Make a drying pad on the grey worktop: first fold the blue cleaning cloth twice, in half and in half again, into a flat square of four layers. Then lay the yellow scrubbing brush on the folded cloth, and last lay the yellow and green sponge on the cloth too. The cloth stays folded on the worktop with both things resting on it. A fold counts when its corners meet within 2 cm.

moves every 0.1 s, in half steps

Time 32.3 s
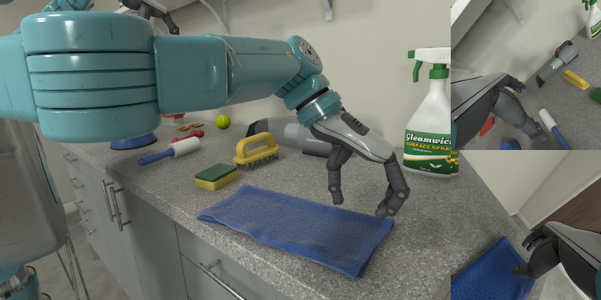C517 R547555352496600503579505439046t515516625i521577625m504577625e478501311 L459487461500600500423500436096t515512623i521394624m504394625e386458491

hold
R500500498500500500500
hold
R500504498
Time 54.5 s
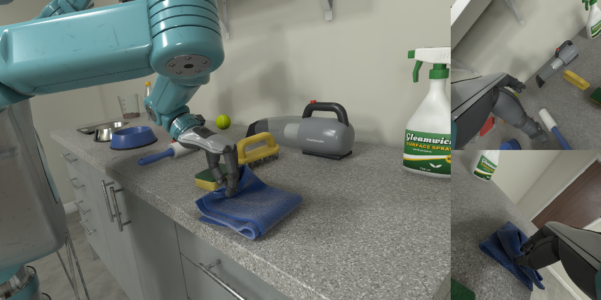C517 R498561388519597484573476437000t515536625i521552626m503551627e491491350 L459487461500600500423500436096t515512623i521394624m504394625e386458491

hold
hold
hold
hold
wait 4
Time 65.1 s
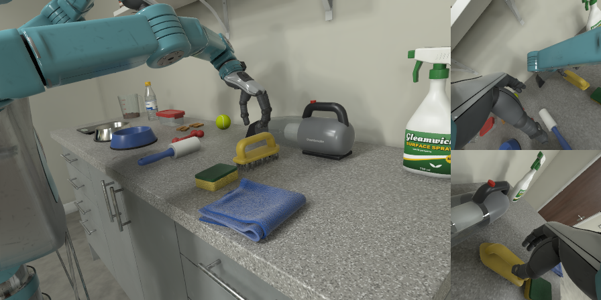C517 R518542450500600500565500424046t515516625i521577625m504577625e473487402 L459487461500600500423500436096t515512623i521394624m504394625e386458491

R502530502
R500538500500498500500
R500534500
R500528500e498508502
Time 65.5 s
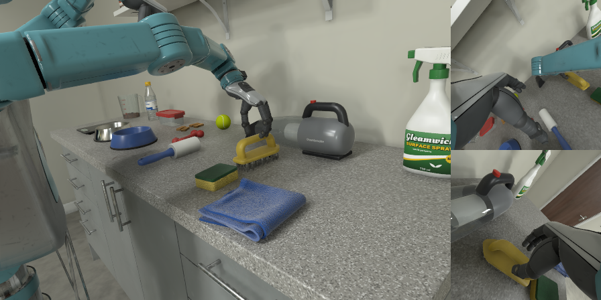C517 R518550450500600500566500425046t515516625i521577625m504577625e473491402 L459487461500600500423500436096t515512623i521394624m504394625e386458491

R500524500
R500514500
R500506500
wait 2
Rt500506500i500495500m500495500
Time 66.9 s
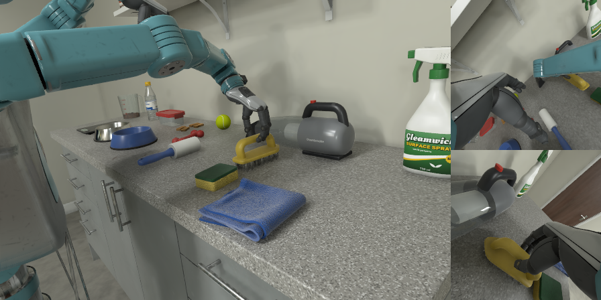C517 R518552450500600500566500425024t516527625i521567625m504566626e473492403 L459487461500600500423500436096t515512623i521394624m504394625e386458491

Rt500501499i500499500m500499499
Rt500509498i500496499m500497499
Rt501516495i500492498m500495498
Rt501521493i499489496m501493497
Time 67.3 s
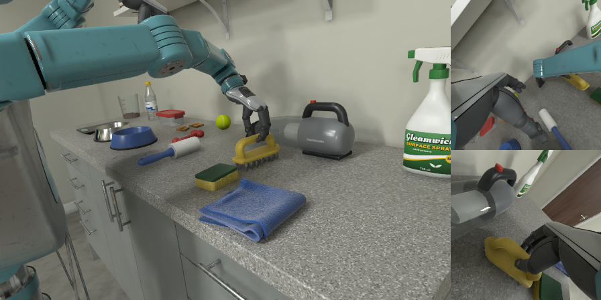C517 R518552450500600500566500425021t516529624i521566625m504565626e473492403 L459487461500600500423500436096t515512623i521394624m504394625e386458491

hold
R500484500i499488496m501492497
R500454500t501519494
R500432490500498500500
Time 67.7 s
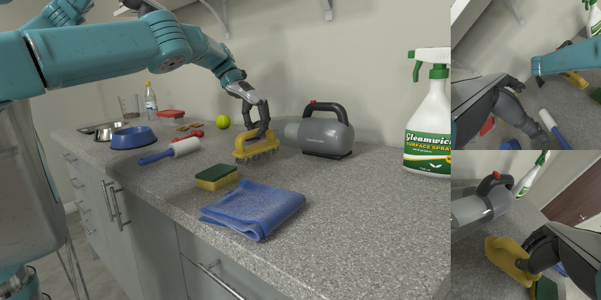C517 R518546450500600500566500425021t516530624i521565625m505565625e473490403 L459487461500600500423500436096t515512623i521394624m504394625e386458491

R497424472500496500500
R497440460500482500500
R499466458500462500500e540448416
R498488454500448500500e539458406
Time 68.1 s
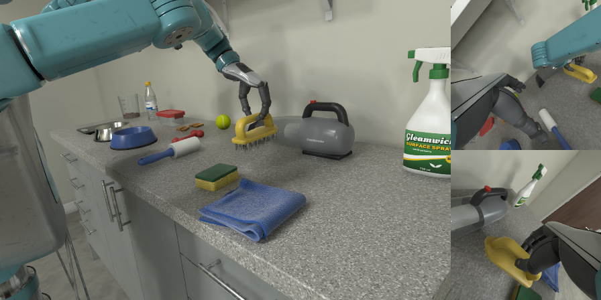C517 R517536442500600500579500439021t516530624i521565625m505565625e480479390 L459487461500600500423500436096t515512623i521394624m504394625e386458491

R496496444500444500500e536466390
R495498434500444502500
R494500428500444502500
R494500428498444502500
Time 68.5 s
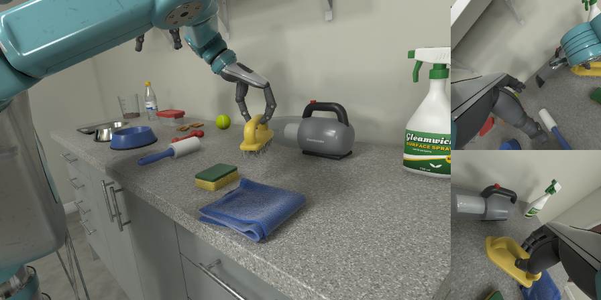C517 R517536428500600501597500475021t516530624i521565625m505565625e487474365 L459487461500600500423500436096t515512623i521394624m504394625e386458491

R492500430498442500500
R492500430500442500500
R494500428500444502500e487514376
R496500428500444502500
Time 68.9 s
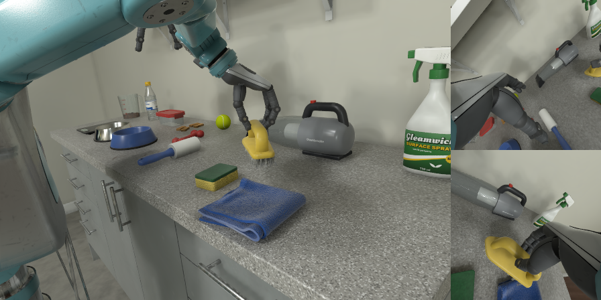C517 R516536413500600500599500517021t516530624i521565625m505565625e487476339 L459487461500600500423500436096t515512623i521394624m504394625e386458491

R494498430500444500500
R494498430500444500500
R496500430498444500500
R496500432498444500500
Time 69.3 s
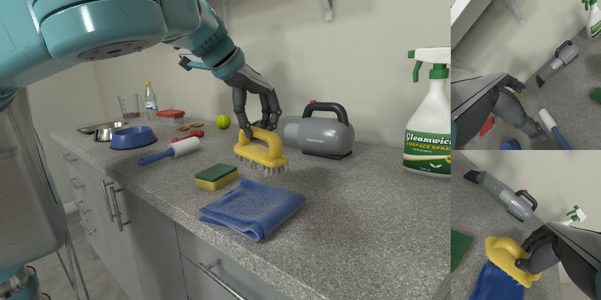C517 R515536398500600500584500555021t516530624i521565625m505565625e479485315 L459487461500600500423500436096t515512623i521394624m504394625e386458491

R495500438498442500500
R495508450500454500500
R498522466500474500500
R501524480
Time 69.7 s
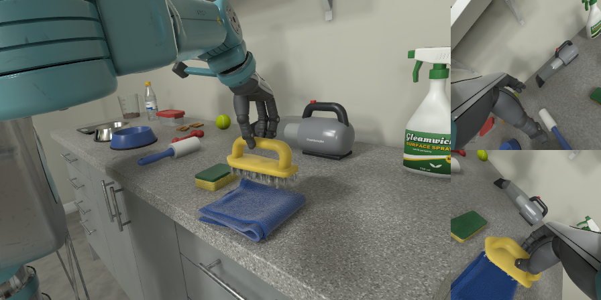C517 R514539389500600501566500575021t516530624i521565625m505565625e472494303 L459487461500600500423500436096t515512623i521394624m504394625e386458491

R501512492
hold
hold
hold
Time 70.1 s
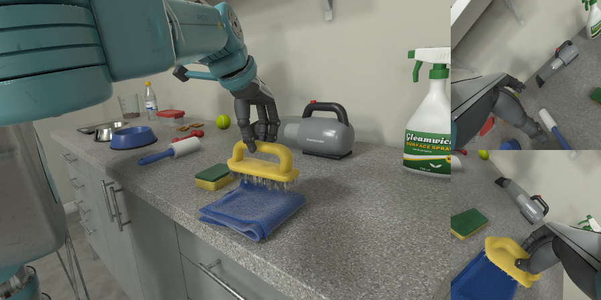C517 R514540388500600500566500575021t516530624i521565625m505565625e471495302 L459487461500600500423500436096t515512623i521394624m504394625e386458491

R502510500
R502520500
R504526499
R504524499
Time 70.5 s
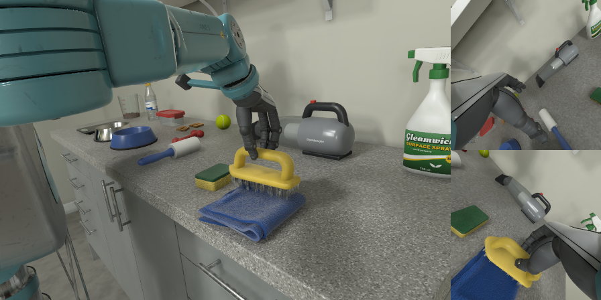C517 R515544388500600500566500575021t516530624i521565625m505565625e471495302 L459487461500600500423500436096t515512623i521394624m504394625e386458491

R504522497
R502520498
R502512500
hold
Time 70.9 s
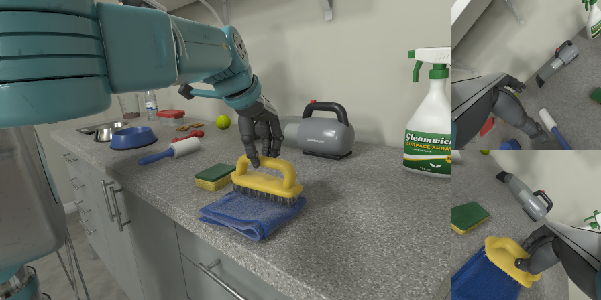C517 R515547388500600500566500575021t516530624i521565625m505565625e471496302 L459487461500600500423500436096t515512623i521394624m504394625e386458491

R500500500
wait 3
Rt501513496i500491498m500494498
Rt500504499i500497499m500498499
R500498500t500499500i500501500m500501500
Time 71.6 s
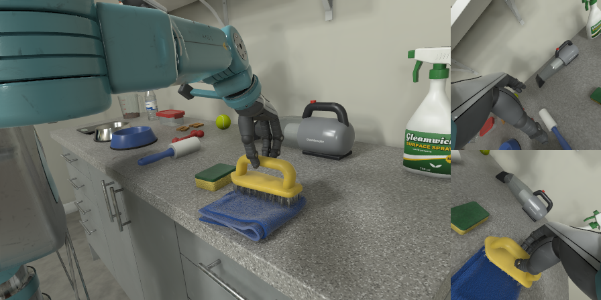C517 R515547388500600500566500575022t516528624i521566625m504565625e471496302 L459487461500600500423500436096t515512623i521394624m504394625e386458491

R500494500t500499500i500502500m500502500
R500484500t500499500i500502500m500502500
R500470500t500498500i500502500m500502500
R500452500t500493500i500506500m500506500
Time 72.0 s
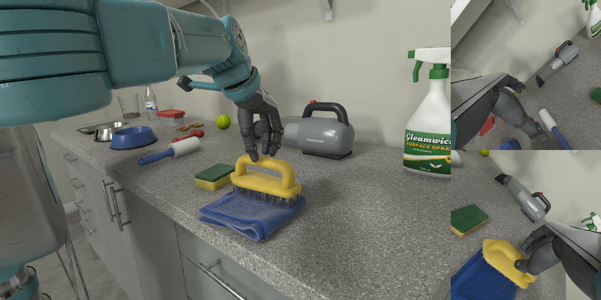C517 R515543388500600500566500575027t516526624i521569625m504568626e471495302 L459487461500600500423500436096t515512623i521394624m504394625e386458491

R499438504500496500500t500488500i500512500m500511500
R490446514500482502500t500484500i500516500m500515500
R482462525503466504500t500483500i500518500m500517500
R476482537503452506500t500482500i500517500m500517500
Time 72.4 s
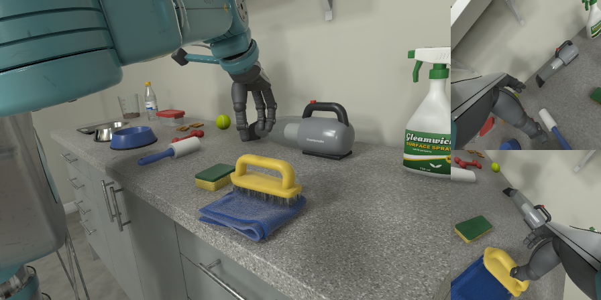C517 R512533391498600501552500585065t516508625i521589625m504587626e472493304 L459487461500600500423500436096t515512623i521394624m504394625e386458491

R471494544503442508500t500485500i500513500m500514500
R467500546505438507500i500506500
R467500546505438505500e525476540
R467502546505438505500e528472546
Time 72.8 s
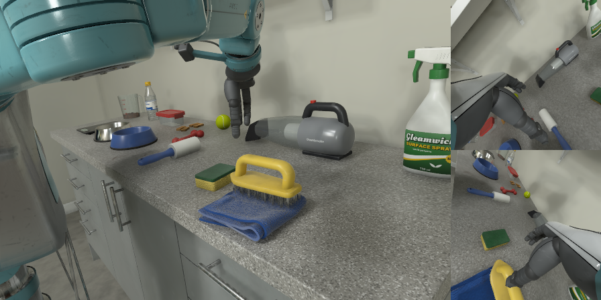C517 R505532401493600502510499600087t516496625i521598625m504597626e477489311 L459487461500600500423500436096t515512623i521394624m504394625e386458491

R469506546505438507500
R471514542503436508500
R473520541505436507500
R467536546505438507500
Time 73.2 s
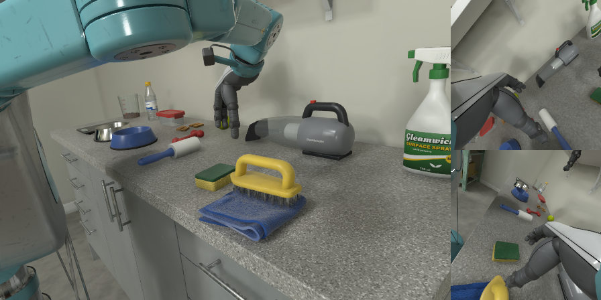C517 R499536410487599500465495593087t516496625i521598625m504597626e484486323 L459487461500600500423500436096t515512623i521394624m504394625e386458491

R462554553505440505500
R462572553505442505500e530520592
R467582546505446505500
R476572535503458504500
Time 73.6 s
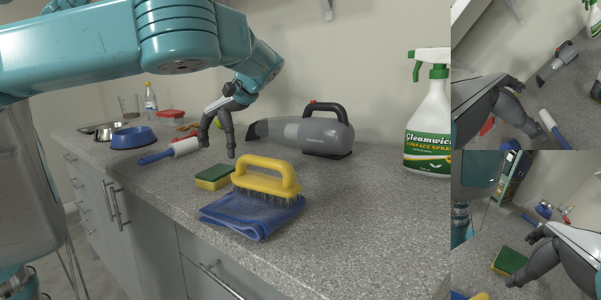C517 R491551420483599497431490572087t516496625i521598625m504597626e490490342 L459487461500600500423500436096t515512623i521394624m504394625e386458491

R484552523502470502500
R492526512502484500500
hold
R500500500500500500500
hold
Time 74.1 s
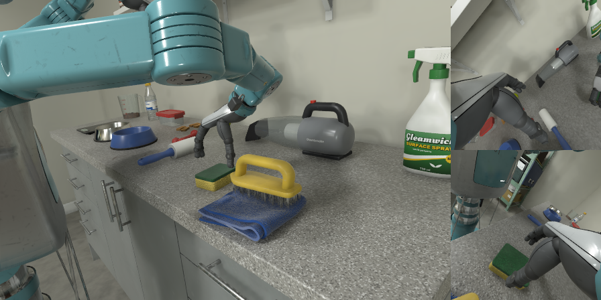C517 R490556423483598496424489564087t516496625i521598625m504597626e491494349 L459487461500600500423500436096t515512623i521394624m504394625e386458491

hold
R500516500500498500500
R500532500
R500538500
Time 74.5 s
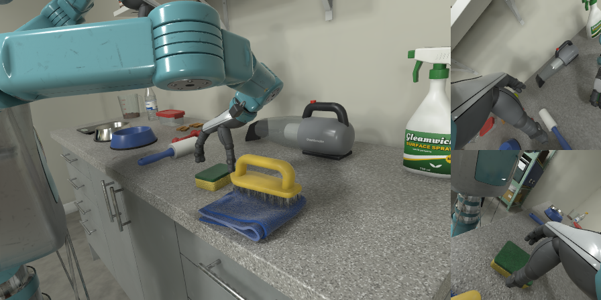C517 R489560423483598496423489563087t516496625i521598625m504597626e491496350 L459487461500600500423500436096t515512623i521394624m504394625e386458491

R500534500
R500530500
R500526500e502506510
R500516500
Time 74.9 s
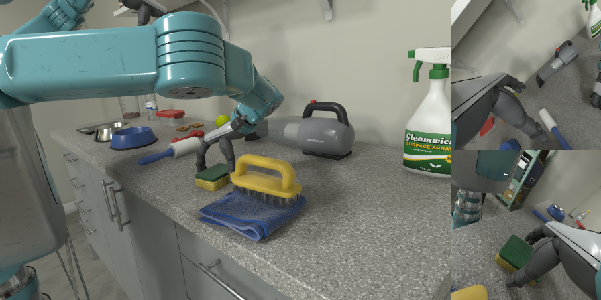C517 R490566423483598496423489563087t516496625i521598625m504597626e491499351 L459487461500600500423500436096t515512623i521394624m504394625e386458491

hold
R500500500
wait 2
Rt500505500i500495500m500495500
Rt500511500i500489500m500490500
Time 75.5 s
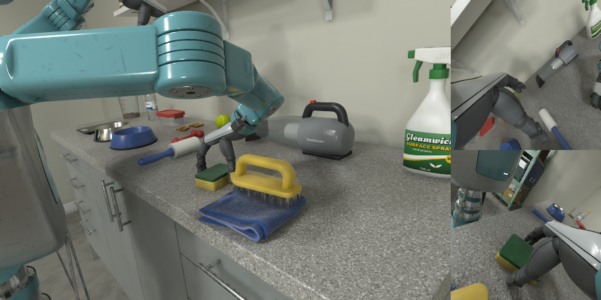C517 R490566423483598496423489563081t516499625i521594625m504595626e491499352 L459487461500600500423500436096t515512623i521394624m504394625e386458491

Rt499511500i500488500m500489500
Rt499511500i500489500m500488500
Rt500501500i500499500m500499500
Rt500506500i500497500m500499499
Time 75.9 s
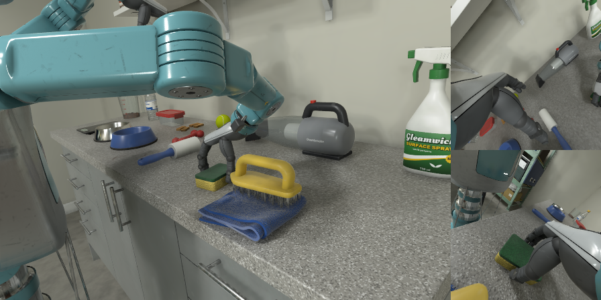C517 R490566423483598496423489563063t515507625i521585626m504585626e491499352 L459487461500600500423500436096t515512623i521394624m504394625e386458491

Rt500508500i500495500m500498499
hold
R500482500t501507500i500495500m500497500
R498450500t501507500i500495500m500496500
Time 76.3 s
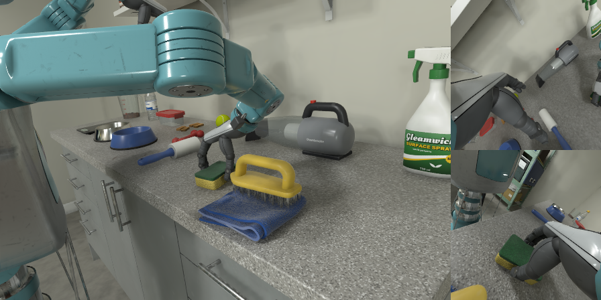C517 R490564423483598496424489564055t515512625i521581626m504583625e491498351 L459487461500600500423500436096t515512623i521394624m504394625e386458491

R490432492500506500500t501507499i500495499m500496500
R476434480500516500500i500495499m500496500
R466452467500532500500t500506499i500495500m500496500e486468417
R459474460500548500500t500504500
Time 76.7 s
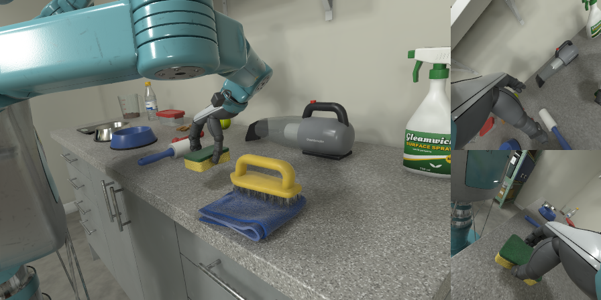C517 R484552418483599499435490575050t516515624i521579625m504581625e490492340 L459487461500600500423500436096t515512623i521394624m504394625e386458491

R452490456500558500500t500503500i500497500
R445498453500560500500
R442500449500560502500t500503500i500498500
R442500449500560502500t500502500i500499500
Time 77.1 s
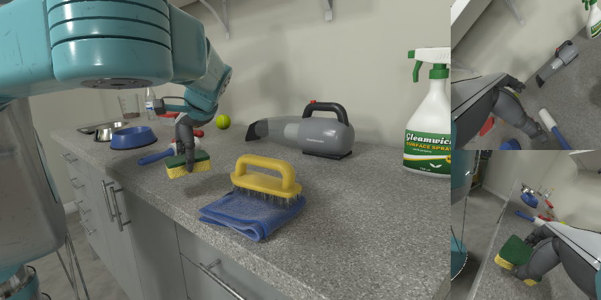C517 R473551408485599506473490596051t515513625i521578626m504580625e481492316 L459487461500600500423500436096t515512623i521394624m504394625e386458491

R454498447500560502500
R470498444500562502500t500502500
R501500437500560502500
R536500427498558502500e406554427
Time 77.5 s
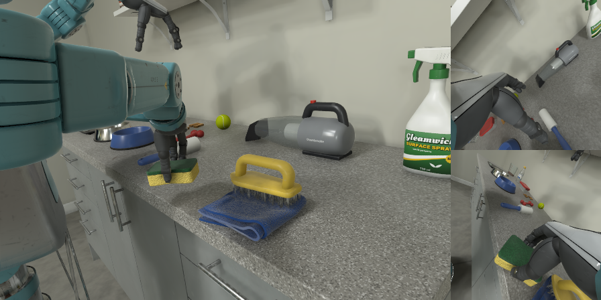C517 R470551395488598513517489598053t515512625i521579626m504580625e465500296 L459487461500600500423500436096t515512623i521394624m504394625e386458491

R564502422498554502500e411550442
R578502424498550500500i500499500e424544458
R582502423498548500500
R582500425498548500500t500503500
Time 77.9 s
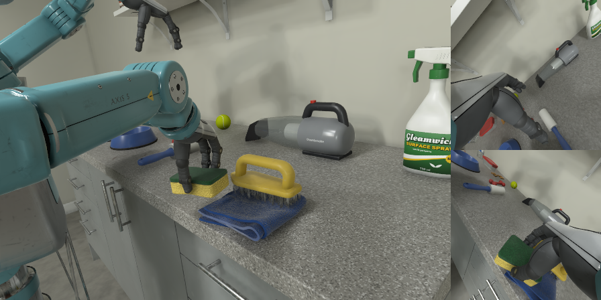C517 R487551380493598517551489585053t515512625i521579626m504580625e448509287 L459487461500600500423500436096t515512623i521394624m504394625e386458491

R571506441498540500500
R554514472500526498500
R534516494500512498500
hold
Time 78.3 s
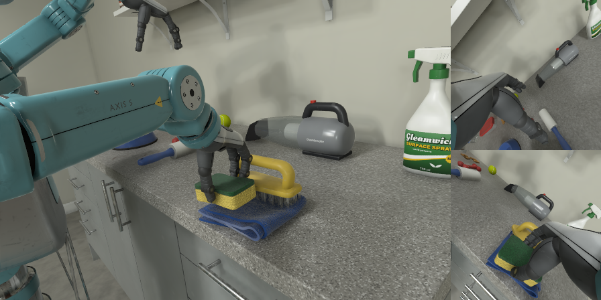C517 R497553374496598517565490575053t515511625i521579626m504580625e445510285 L459487461500600500423500436096t515512623i521394624m504394625e386458491

hold
hold
R500500500
R500502502
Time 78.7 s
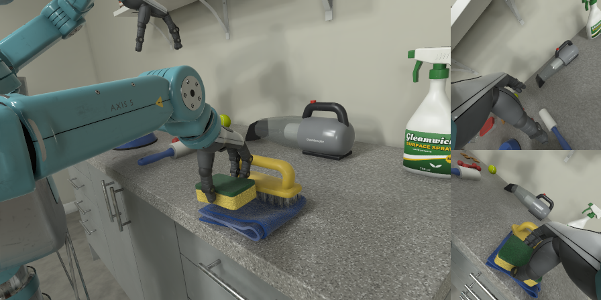C517 R497554374496598517565490576053t515511625i521579626m504580625e446509286 L459487461500600500423500436096t515512623i521394624m504394625e386458491

R502512502
R503520504e505504503
R505524503e505506503
R505524503
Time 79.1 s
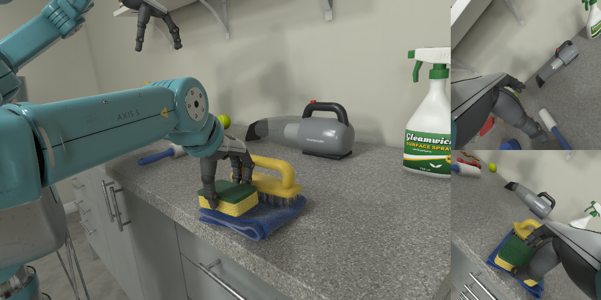C517 R498558375496598517565490576053t515511625i521579626m504580625e447510286 L459487461500600500423500436096t515512623i521394624m504394625e386458491

R505526503
R503522506
R502514502
R500506500
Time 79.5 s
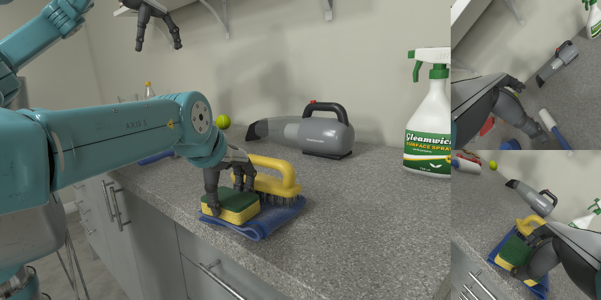C517 R498561375496598517565490576053t515511625i521579626m504580625e448509287 L459487461500600500423500436096t515512623i521394624m504394625e386458491

hold
hold
Rt500502500i500499500m499500500
Rt500498500i500504500m500504500
Rt500494500i500509500m500509500
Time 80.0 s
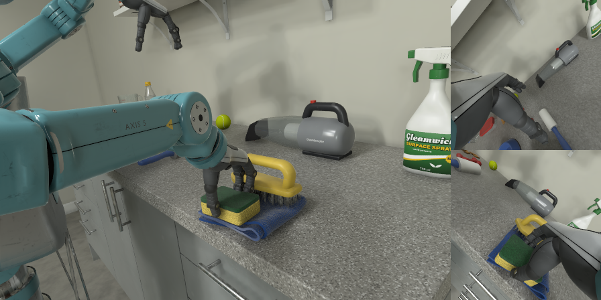C517 R498561375496598517565490576058t515509625i521582626m504582625e448509287 L459487461500600500423500436096t515512623i521394624m504394625e386458491

Rt500493500i500509500m500509500
Rt500494500i500507500m500508500
Rt500497500i500503500m500506500
R500490500
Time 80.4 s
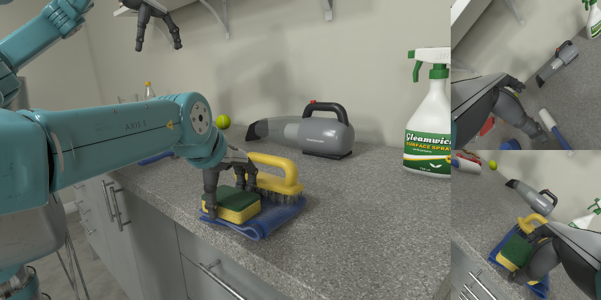C517 R498561375496598517565490576073t515503625i521590626m504591626e448509287 L459487461500600500423500436096t515512623i521394624m504394625e386458491

R500472500
R497454496
R495440493m500499500e489508498
R488426488m500498500e485510496
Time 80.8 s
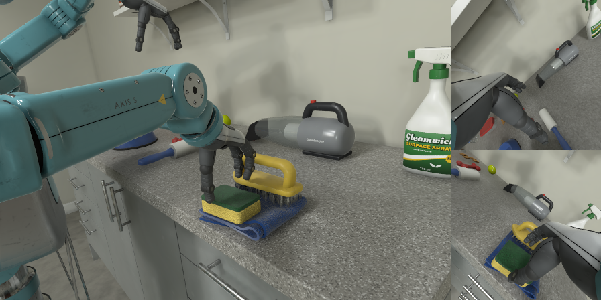C517 R497551374496598517565489576074t515503625i521590626m504592625e447510286 L459487461500600500423500436096t515512623i521394624m504394625e386458491

R482414479499502504500e485508494
R472414468496500513500e489506496
R464424455494500523500
R464440455493500528500
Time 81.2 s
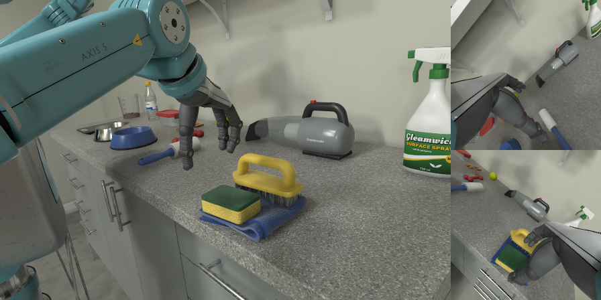C517 R491534367486598514566499575073t515503625i521590626m504591625e444511285 L459487461500600500423500436096t515512623i521394624m504394625e386458491

R469456461494500523500
R479472475496500515500
R492488489497500509500
hold
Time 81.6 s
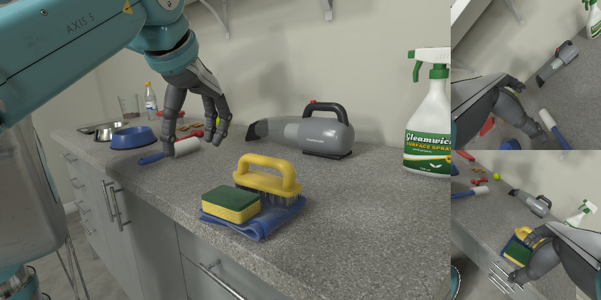C517 R487529362476596512566507575073t515503625i521590626m504591625e444510285 L459487461500600500423500436096t515512623i521394624m504394625e386458491

hold
hold
hold
hold
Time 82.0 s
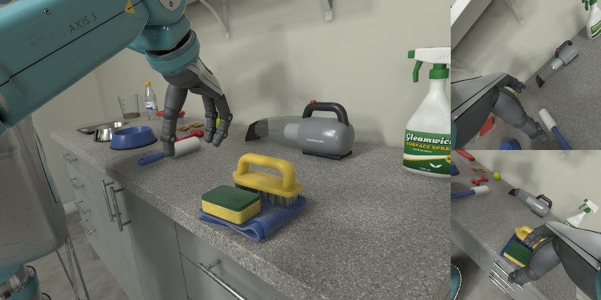C517 R487529362476596512565507575073t515503625i521590626m504591625e444510285 L459487461500600500423500436096t515512623i521394624m504394625e386458491

hold
hold
hold
hold
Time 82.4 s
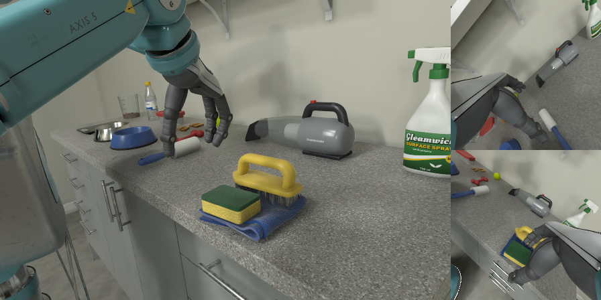C517 R487529362476596512565507575073t515503625i521590626m504591625e444510285 L459487461500600500423500436096t515512623i521394624m504394625e386458491

done
